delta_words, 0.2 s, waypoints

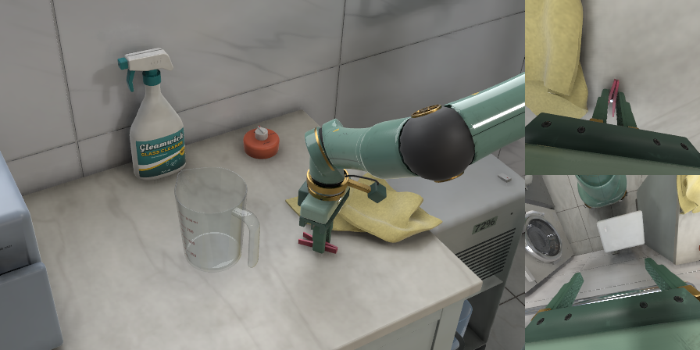R 512 595 1358, 0 100 0, -87 0 -49, 110. L 118 936 965, 0 100 0, -45 0 -89, 15. Camera 1750, 1 63 78, 100 -1 0

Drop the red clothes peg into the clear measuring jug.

R right 0 L up 4 tipaway 0 close 4
